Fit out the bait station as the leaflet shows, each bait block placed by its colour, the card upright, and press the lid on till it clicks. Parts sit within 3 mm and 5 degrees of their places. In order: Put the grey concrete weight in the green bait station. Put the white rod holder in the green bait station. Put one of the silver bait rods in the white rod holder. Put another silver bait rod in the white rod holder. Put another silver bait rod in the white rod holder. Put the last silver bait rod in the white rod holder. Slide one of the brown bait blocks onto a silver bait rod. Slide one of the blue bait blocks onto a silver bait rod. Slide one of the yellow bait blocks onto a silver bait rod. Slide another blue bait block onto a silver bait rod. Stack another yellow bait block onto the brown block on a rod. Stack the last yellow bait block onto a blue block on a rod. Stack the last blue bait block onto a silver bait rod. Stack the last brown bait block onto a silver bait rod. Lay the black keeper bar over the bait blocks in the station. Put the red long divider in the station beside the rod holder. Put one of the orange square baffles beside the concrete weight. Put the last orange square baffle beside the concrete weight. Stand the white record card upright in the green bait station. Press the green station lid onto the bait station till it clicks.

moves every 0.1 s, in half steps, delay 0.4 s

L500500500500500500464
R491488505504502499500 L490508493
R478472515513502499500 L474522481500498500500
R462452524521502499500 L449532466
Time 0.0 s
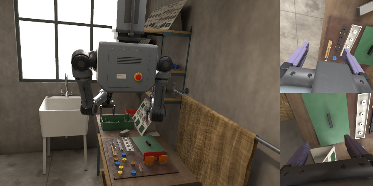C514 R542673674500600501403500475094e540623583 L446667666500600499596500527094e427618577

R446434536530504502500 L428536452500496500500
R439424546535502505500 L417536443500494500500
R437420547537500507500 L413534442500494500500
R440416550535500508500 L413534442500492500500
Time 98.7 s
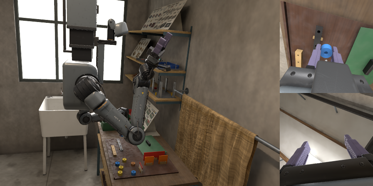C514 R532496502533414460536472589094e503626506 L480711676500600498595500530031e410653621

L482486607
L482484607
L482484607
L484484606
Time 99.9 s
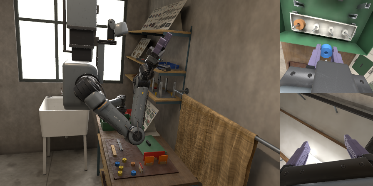C514 R532496502533414460536472589094e503626506 L469703749500600498595500530031e437639666

B502500500
B510501500
B524502500
B534503500
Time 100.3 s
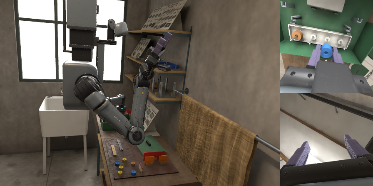C514 R532496502533414460536472589094e503626506 L468705753500600499595500530031e438637669

L507498502 B534502500
B523501500
hold
hold
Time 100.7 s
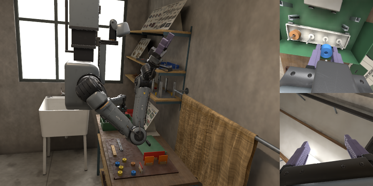C514 R539496504533414460536472589094e511626509 L474705755500600499595500530031e447637671

hold
hold
hold
hold
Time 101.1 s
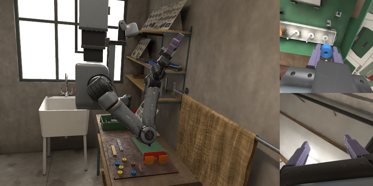C514 R547496506533414460536472589094e517626510 L483705757500600499595500530031e453637673

hold
hold
L501512501
L504522502
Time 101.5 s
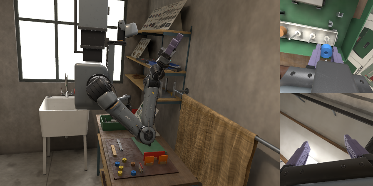C514 R546496506533414460536472589094e517626510 L482705757500600499595500530031e452637672

L503522503
L500518503
L499518501
L499518499
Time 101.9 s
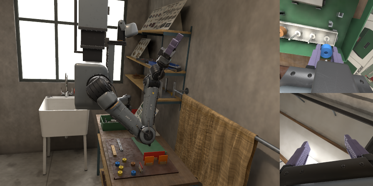C514 R546496506533414460536472589094e517626510 L482707757500600499595501530031e453637673

hold
hold
L500500500
hold
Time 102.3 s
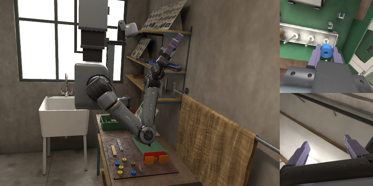C514 R546496506533414460536472589094e517626510 L483711758500600499595500530031e454636674

hold
hold
L500516500
L500530497
L500538497
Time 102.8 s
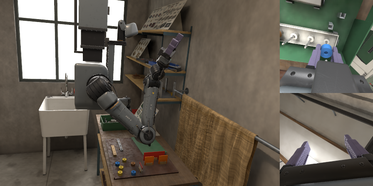C514 R546496506533414460536472589094e517626510 L483712757500600499595500530031e454636674

L500542500
L500534500
L500522500500500500514
L500510500500500500509
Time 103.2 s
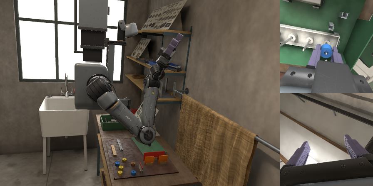C514 R546496506533414460536472589094e517626510 L483717757500600499595500530031e454635675

L500502500
hold
hold
hold
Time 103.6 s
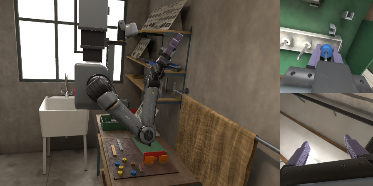C514 R546496506533414460536472589094e517626510 L482723757500600499595501530031e456633678

hold
hold
hold
hold
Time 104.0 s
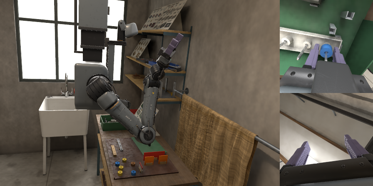C514 R546496506533414460536472589094e517626510 L482723757500600499595500530040e456633678

L499500501
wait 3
L501476501
L501450501500500500508
L503432489
L504426469
L505446438
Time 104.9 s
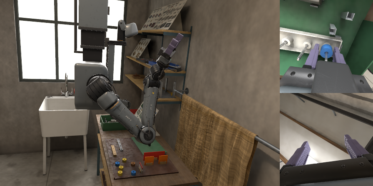C514 R546496506533414460536472589094e517626510 L482723757500600499595501530040e455633677

L506474410
L504498393
L501508390
L502510391
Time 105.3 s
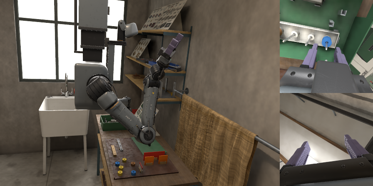C514 R546496506533414460536472589094e517626510 L483707753500600500595500530048e451641666

L505508391
L504508393
L502508394
L504506395
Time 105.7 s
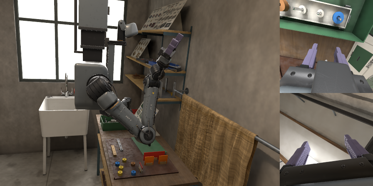C514 R546496506533414460536472589094e517626510 L484706730500600499595500530048e442650648

L506504396
L506504398
L508506400
L508506400
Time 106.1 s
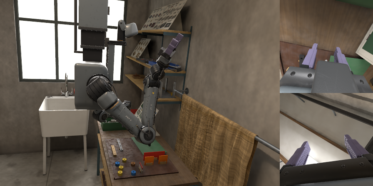C514 R546496506533414460536472589094e517626510 L485708707500600499595500530048e431653633

L508506397
L505508394
L504508393
L505506394
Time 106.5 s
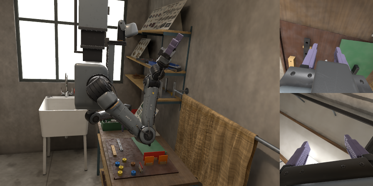C514 R546496506533414460536472589094e517626510 L486709684500600499595500530048e419652624

L506506398
L506508398
L505510397
L504508395
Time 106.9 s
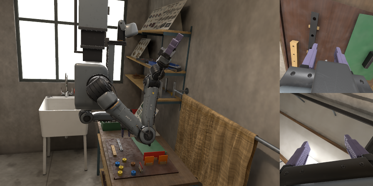C514 R546496506533414460536472589094e517626510 L487710661500600499595500530048e407650622

L504506395
L505506397
L506508398
L508510400
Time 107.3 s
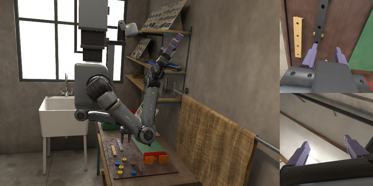C514 R546496506533414460536472589094e517626510 L488712638500600499595501530048e402648630

L508512405
L505516427500500500500
L505518452
L504512477
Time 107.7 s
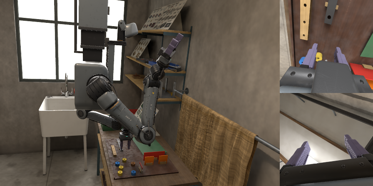C514 R546496506533414460536472589094e517626510 L489714615500600499595500530048e409649639

L502502493
hold
hold
L499520501
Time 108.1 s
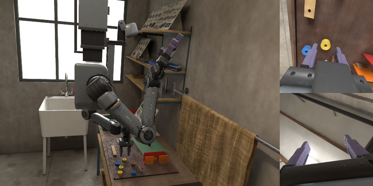C514 R546496506533414460536472589094e517626510 L490717601500600500595500530048e414651637

L497540503499500499500
L496546501
L499540501
L501522501
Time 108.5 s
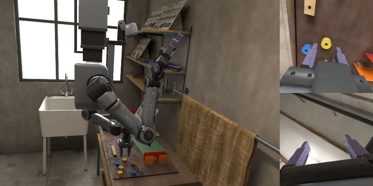C514 R546496506533414460536472589094e517626510 L490718601500600499595500530048e413651635

L500506500
hold
L501500501500500500460
L503500500500500500460
